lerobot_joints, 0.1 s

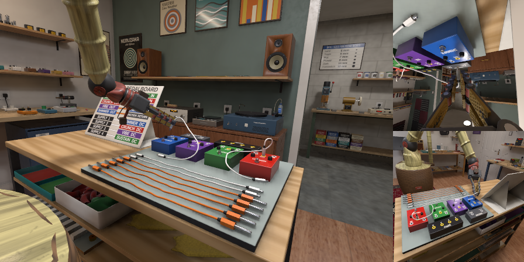R joints -43 41 16 90 -92 54 140, 712 328 127, 80 -35 -48, 39 92 -3, 9. Torso joints 254. Camera 120 -207 253, 81 55 -20, 57 -82 4
{"j1.pos": -42.8, "j2.pos": 41.2, "j3.pos": 15.8, "j4.pos": 89.7, "j5.pos": -92.2, "j6.pos": 53.7, "j7.pos": 139.5, "grip.pos": 7, "t1.pos": 254.4}

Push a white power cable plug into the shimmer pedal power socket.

{"j1.pos": -41.1, "j2.pos": 42.7, "j3.pos": 16.6, "j4.pos": 88.0, "j5.pos": -95.5, "j6.pos": 52.9, "j7.pos": 142.5, "grip.pos": 4, "t1.pos": 254.4}
